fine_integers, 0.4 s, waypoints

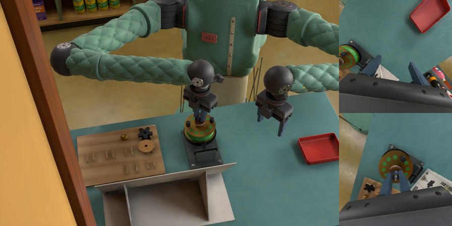R 624 -27 139, 0 0 -100, 50 86 0, 19. L 689 214 203, 0 0 -100, 62 79 0, 75. Camera 1808 104 1514, -65 -13 -75, -16 99 -4
62372,-2665,13904,8213,30312,-34,1883,68937,21370,20256,-10244,-29682,55,7517

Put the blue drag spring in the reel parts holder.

62382,-2756,14562,8213,30327,-47,1402,68916,21361,20275,-10229,-29693,34,7517
